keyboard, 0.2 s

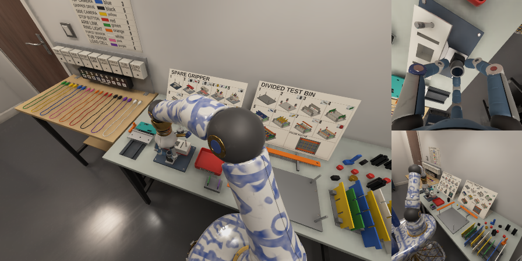R -118 599 401, 1 100 1, -41 1 -91, 35, tips 0 -26 147, 22 13 146, -22 12 146. Base. Camera 1477, 0 75 67, 100 0 0

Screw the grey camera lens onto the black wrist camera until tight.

> r1 w1
